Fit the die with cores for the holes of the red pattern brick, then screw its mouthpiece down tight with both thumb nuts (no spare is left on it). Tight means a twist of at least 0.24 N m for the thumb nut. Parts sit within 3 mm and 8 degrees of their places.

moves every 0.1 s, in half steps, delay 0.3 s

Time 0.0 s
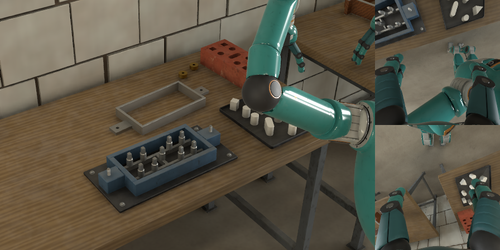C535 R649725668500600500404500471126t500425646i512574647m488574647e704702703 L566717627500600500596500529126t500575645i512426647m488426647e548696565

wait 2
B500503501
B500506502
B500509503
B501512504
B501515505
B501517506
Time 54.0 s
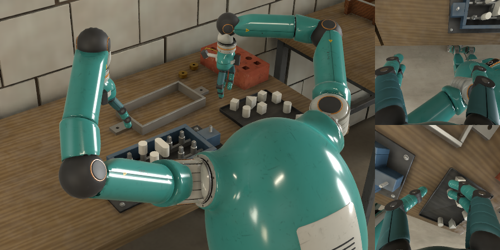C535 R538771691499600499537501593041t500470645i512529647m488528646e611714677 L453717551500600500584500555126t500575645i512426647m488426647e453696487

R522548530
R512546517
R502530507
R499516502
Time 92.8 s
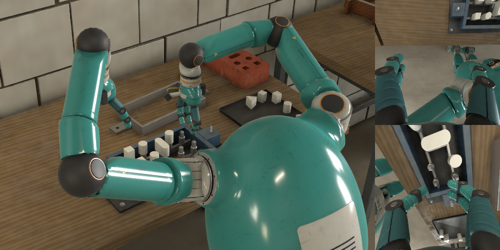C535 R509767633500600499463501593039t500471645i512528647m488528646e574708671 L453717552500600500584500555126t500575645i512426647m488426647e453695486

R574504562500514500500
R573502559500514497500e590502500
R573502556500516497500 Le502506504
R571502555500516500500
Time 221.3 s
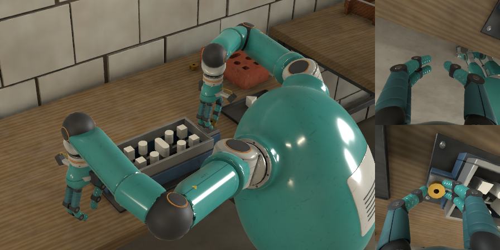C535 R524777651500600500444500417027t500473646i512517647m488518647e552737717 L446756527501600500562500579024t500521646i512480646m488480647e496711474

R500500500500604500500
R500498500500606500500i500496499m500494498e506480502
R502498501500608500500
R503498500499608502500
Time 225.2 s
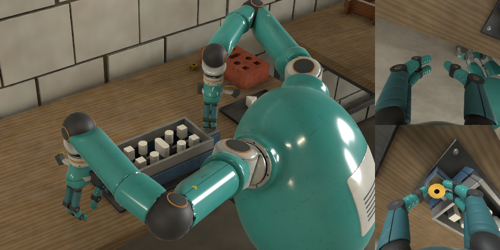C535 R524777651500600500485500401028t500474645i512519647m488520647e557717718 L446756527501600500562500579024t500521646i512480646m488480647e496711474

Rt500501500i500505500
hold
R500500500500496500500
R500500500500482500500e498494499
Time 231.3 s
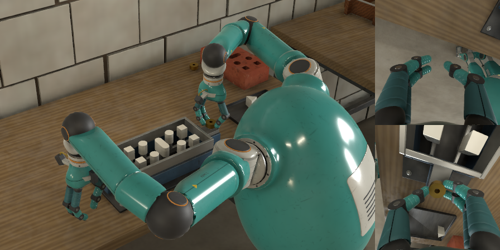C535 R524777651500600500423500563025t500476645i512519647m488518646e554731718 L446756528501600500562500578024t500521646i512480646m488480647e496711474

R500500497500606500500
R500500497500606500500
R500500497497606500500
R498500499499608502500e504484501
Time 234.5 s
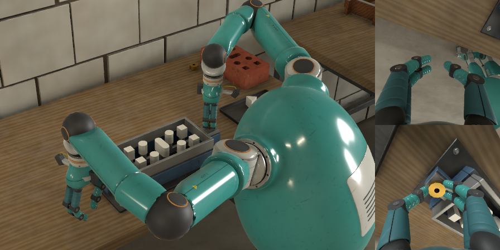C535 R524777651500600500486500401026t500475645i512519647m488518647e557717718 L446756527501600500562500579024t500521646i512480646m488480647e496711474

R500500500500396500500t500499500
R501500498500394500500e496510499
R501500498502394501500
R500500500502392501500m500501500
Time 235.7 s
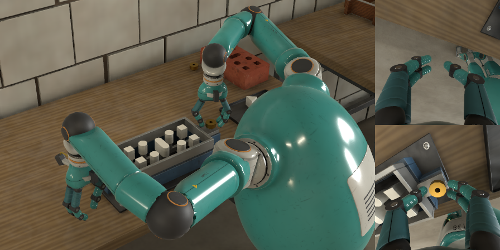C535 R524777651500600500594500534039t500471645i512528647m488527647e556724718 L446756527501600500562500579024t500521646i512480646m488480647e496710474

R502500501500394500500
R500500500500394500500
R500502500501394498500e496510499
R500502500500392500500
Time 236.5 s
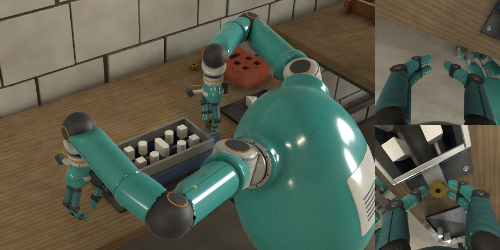C535 R524777651500600500455500590039t500471645i512528647m488527647e554730718 L446756527501600500562500579024t500521646i512480646m488480647e496711474

R500500500500392500500
R500500500500392500500
R499500502500394500500e497510497
R499500502501394498500
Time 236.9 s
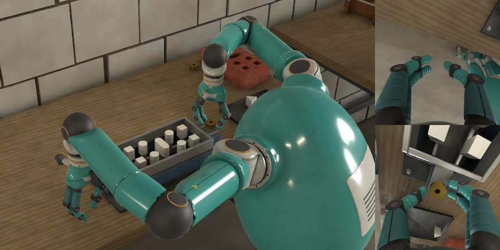C535 R524777651499600500409499541039t500471645i512528647m488527647e554732718 L446756527501600500562500579024t500521646i512480646m488480647e496711474

R499500502501394498500
R500500500500398500500
R500500500500422500500e498506499
R501500498500450500500
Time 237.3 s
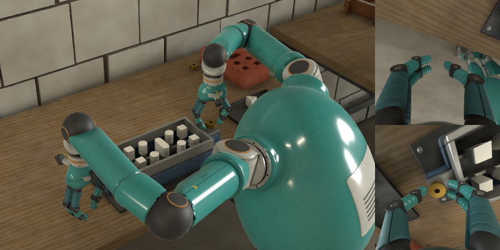C535 R524777651500600500407500463039t500471645i512528647m488527647e553735718 L446756527501600500562500579024t500521646i512480646m488480647e496711474

R500500500500476500500
hold
hold
hold
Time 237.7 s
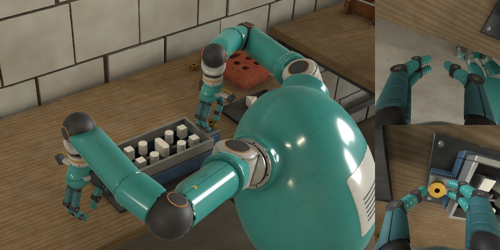C535 R524777651500600500442500418039t500471645i512528647m488527647e552737718 L446756527501600500562500579024t500521646i512480646m488480647e496711474

hold
hold
hold
R500502500
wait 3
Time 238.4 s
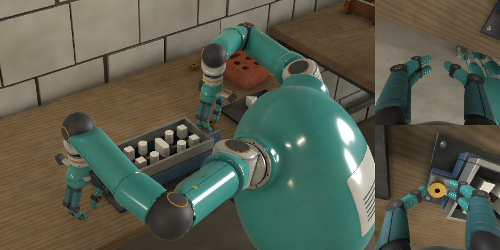C535 R524777651500600500445500417039t500471645i512528647m488527647e553737718 L446756527501600500562500579024t500521646i512480646m488480647e496711474

Rt500504501i500494500m500495500
hold
Rt500505500i500494500m500494500
Rt500506500i500494500m500494500
Rt500506500i500494500m500494500
Rt500501500i500494500m500498500
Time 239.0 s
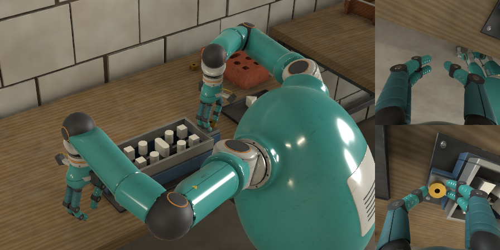C535 R524778651500600500445500417033t500474646i512524647m488524647e553738718 L446756527501600500562500579024t500521646i512480646m488480647e496711474

R498500499500510500500t500504499i500497499m500497499
R500500497500528500500t500508497i500495498m500495498
R501500498500554500500t500512496i500494497m500493497
R500500500500582500500t500510497i500495498m500495498
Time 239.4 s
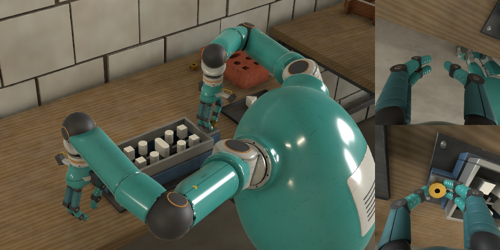C535 R524778651500600500444500417026t500476647i512519648m488520647e552737718 L446756527501600500562500579024t500521646i512480646m488480647e496711474

R501498498500600500500t500510497m500494498
R501498498500604500500i500494498e504482501
R501498498499606502500
R500498497499608502500t500511496i500493498m500492498
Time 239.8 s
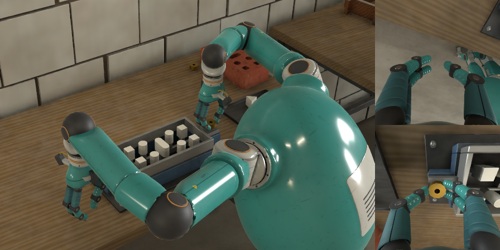C535 R524778651500600500412500452024t500477646i512519647m488519646e553736718 L446756527501600500562500579024t500521646i512480646m488480647e496711474

R500498497500608500500
R500498497500608500500i500492497e502482501
R500498497500606500500
R500498497499606502500
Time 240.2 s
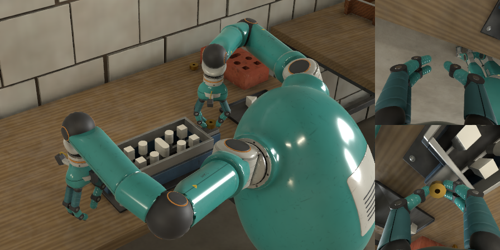C535 R524778651499600500402499518024t500478646i512519647m488519647e554734718 L446756527501600500562500579024t500521646i512480646m488480647e496711474

R498498499499608502500
R498498499499608502500e504480501
R498498499500606500500
R498496499498606499500
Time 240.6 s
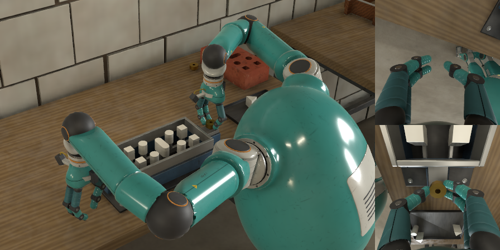C535 R524778651500600500444499583024t500478645i512519647m488520647e554731718 L446756527501600500562500579024t500521646i512480646m488480647e496711474

R498498499497606500500
R498498499499608502500
R498498499500608500500e501480498
R498498499500606500500
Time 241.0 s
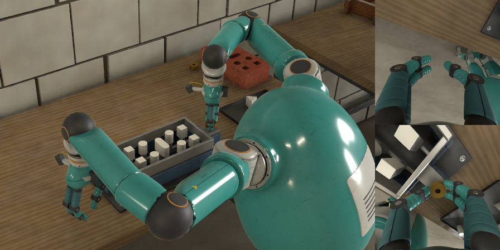C535 R524778651500600500520500598024t500478645i512519647m488520647e555727718 L446756527501600500562500579024t500521646i512480646m488480647e496711474

R500498497500606500500
R500498497500606500500
R501498498499608502500
R500498500499606502500
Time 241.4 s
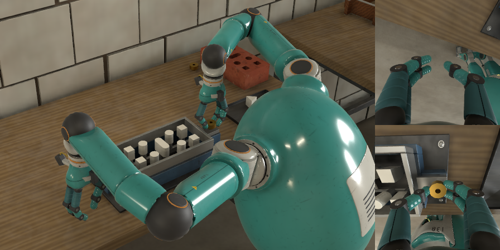C535 R524778651500600500584500554024t500478645i512519647m488520647e555724718 L446756527501600500562500579024t500521646i512480646m488480647e496712474

R500496500500606500500e506482499
R501496498500608500500
R500498497500608500500
R500496500500606500500
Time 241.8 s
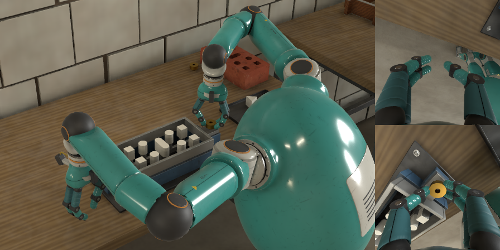C535 R524778651499600500598501479024t500478645i512519647m488519647e556722718 L446756527501600500562500579024t500521646i512480646m488480647e496712474

R500496500500606500500e506482499
R500498500499608502500
R500498497499592502500
R500496497500564500500
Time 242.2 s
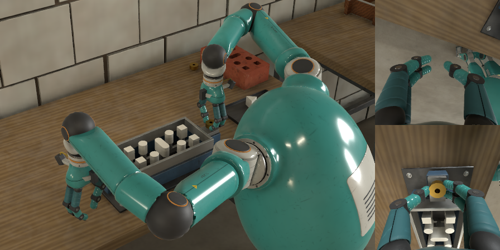C535 R524778651500600500554500416024t500478646i512519647m488519647e556720718 L446756527501600500562500579024t500521646i512480646m488480647e496711474

R500496497500534500500
R500498497500514500500
hold
hold
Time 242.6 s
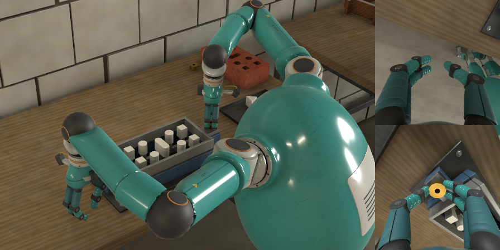C535 R524778651499600500488500401024t500478646i512519647m488519647e557717718 L446756528501600500562500579024t500521646i512480646m488480647e496710474

Rt500508498i500495499m500495498
R501500498500496500500t500503499i500498499m500498499
R500500497500480500500t500499500i500501500m500501500
R498500499498462499500t500498500i500502500m500502500
R500498500500434500500t500497500i500504500m500504500e500502500
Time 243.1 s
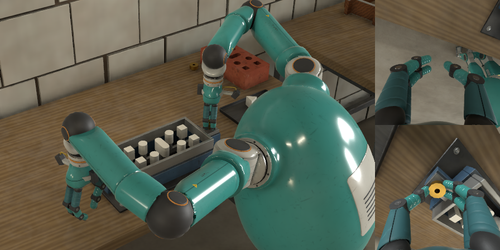C535 R524778651499600500485500401024t500477646i512519647m488519647e557717718 L446756527501600500562500579024t500521646i512480646m488480647e496710474

R500500500500410500500t500497500i500505500m500505500
R500500500501398498500t500495499i500507500m500507500
R502500501501398498500t500497499i500505500
R502500501500396500500t500500499e500508503
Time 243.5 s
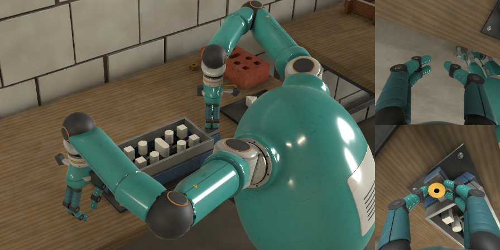C535 R524778651499600500522500402031t500473646i512521647m488522647e557718718 L446756527501600500562500579024t500521646i512480646m488480647e496711474

R500500500500396500500t500501500
R499500502502398501500
R499500502502398501500
R500500500500398500500e500508500
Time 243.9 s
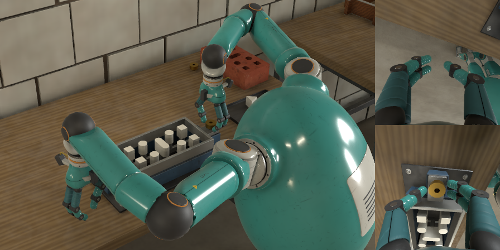C535 R524778651500600500578500437039t500470645i512527647m488527647e556720718 L446756527501600500562500579024t500521646i512480646m488480647e496711474

R500500500500398500500
R500500500500398500500
R501502498501396498500
R500498500500396500500e497508500
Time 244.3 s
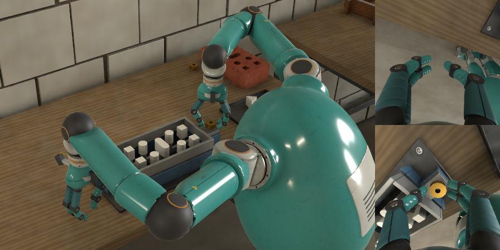C535 R524778651500600500600500509039t500471645i512527647m488528647e556723718 L446756527501600500562500579024t500521646i512480646m488480647e496711474

R500500500500398500500
R500500500500398500500
R500500500500398500500
R499500502500396500500e500508500
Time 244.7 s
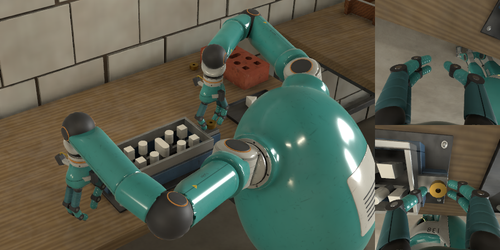C535 R524778651500600500566500575039t500471645i512527647m488528647e555726718 L446756527501600500562500579024t500521646i512480646m488480647e496711474

R500500500500396500500
R500500500500398500500
R500502500500396500500
R500500500502398501500
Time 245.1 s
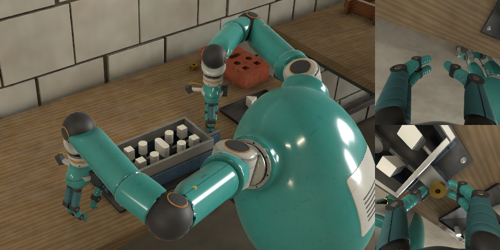C535 R523778651500600500495500600039t500471645i512527647m488528647e555728718 L446756527501600500562500579024t500521646i512480646m488480647e496711474

R500500500502398501500e497506497
R501500498500396500500
R501500498500402500500
R500500500500426500500
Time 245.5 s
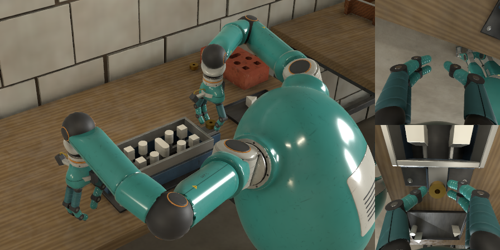C535 R524778651500600500428500569039t500471645i512527647m488528647e554732718 L446756527501600500562500579024t500521646i512480646m488480647e496711474

R500498500500452500500
R500500500501478498500
hold
R500500500500500500500
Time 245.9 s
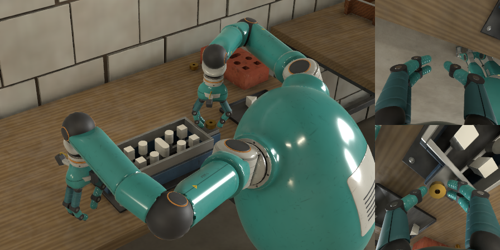C535 R524778651499600500400499507039t500471645i512527647m488528647e554734718 L446756527501600500562500579024t500521646i512480646m488480647e496711474

hold
Rt500504500i500496500m500495500
Rt500505500i500495500
Rt500505500i500495500m500495500
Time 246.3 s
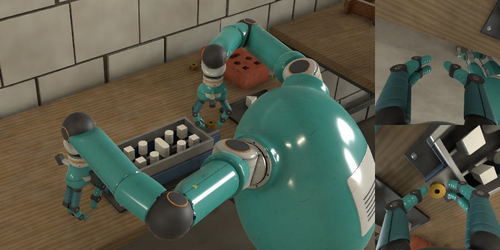C535 R524778651500600500400500497039t500471645i512527647m488528647e553734718 L446756527501600500562500579024t500521646i512480646m488480647e496711474

Rt500505500i500495500m500495500
Rt500502500i500495500m500495500
Rt500499500i500495500m500495500
R500500500500502500500i500495500m500499500
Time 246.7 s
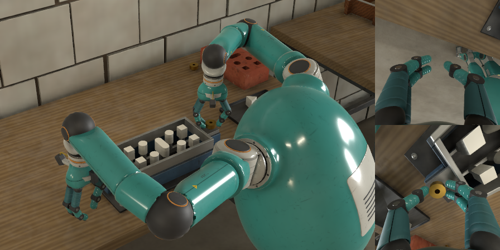C535 R524778651500600500400500497030t500475645i512523647m488523647e553734718 L446756527501600500562500579024t500521646i512480646m488480647e496711474

R500500500500518500500i500495500
R500500500500538500500t500504499i500499499m500496499
R502500501500566500500t500508498i500496498m500493498e503486503
R502500501500590500500t500511497i500494497m500490497
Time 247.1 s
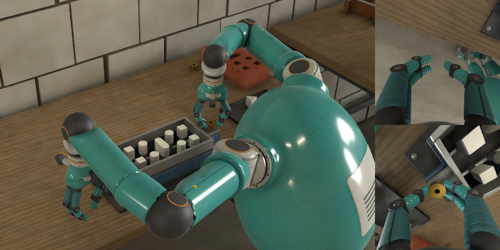C535 R524778651500600500400500498027t500475646i512518647m488520647e553734718 L446756527501600500562500579024t500521646i512480646m488480647e496711474

R502500501500602500500t500508498m500491497
R502500501500602500500t500508498i500493498m500490497
R502500501500604500500
R502500501500604500500t500509497e507482501
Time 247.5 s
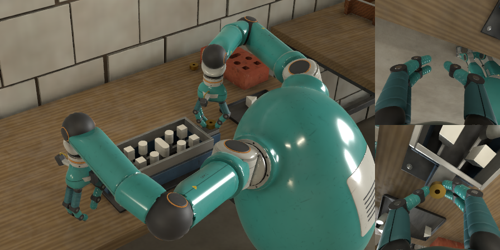C535 R524778651500600500414500551024t500478645i512517646m488521647e554731718 L446756527501600500562500579024t500521646i512480646m488480647e496711474

R503500500499602502500
R503500500499602502500
R503500500498604499500
R501500498498604499500e502484501
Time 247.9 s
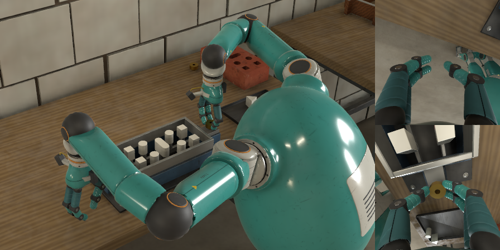C535 R523778651500600501473499596024t500477645i512517647m488520647e555728718 L445756527501600500562500579024t500521646i512480646m488480647e496710474

R501500498500604500500
R503500497500602500500
R503500497499604502500
R503500497499602502500
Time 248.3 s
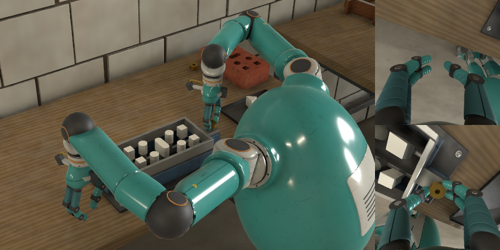C535 R523778651500600500548500588024t500478645i512517646m488520647e555726718 L446756527501600500562500578024t500521646i512480646m488480647e496711474

R501500496498602499500e501484498
R499500494498602499500
R498500496499604502500
R498500496499604502500
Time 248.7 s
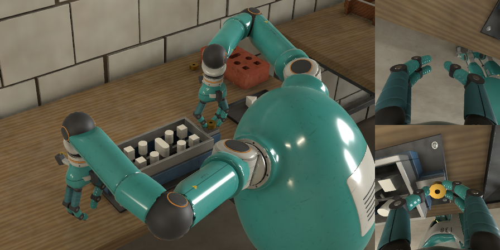C535 R524778651499600501592500539024t500478645i512517646m488520647e556724719 L446756528501600500562500579024t500521646i512480646m488480647e496711474

R497500495499604502500
R497500495499604502500e500484497
R497498495499604502500 Le500498500
R495498496500604500500
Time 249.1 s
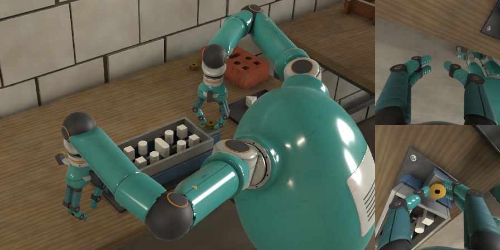C535 R524778651500600500594500465024t500478645i512517646m488520647e556722718 L446756527501600500562500579024t500521646i512480646m488480647e496711474

R495498496499604502500
R497498497499598502500
R497498497499576502500
R496498499500546500500
